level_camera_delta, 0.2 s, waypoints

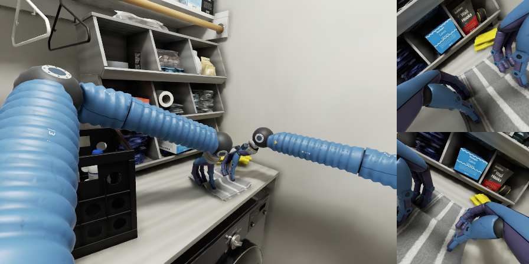R 160 411 841, -24 96 -17, -59 -1 81, 36, tips 16 14 144, 23 62 142, 6 67 141, -11 63 137. L 59 411 763, 14 98 11, 65 -1 -76, 43, tips 15 -7 144, 23 -63 142, 6 -66 142, -11 -62 138. Camera 432, 1 24 97, 100 -5 0

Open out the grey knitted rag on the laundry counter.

R499506501500500501492t499501500i500492500m500494501r500492500 L500504500500500501492t499500500i500509500m500506500r500510500
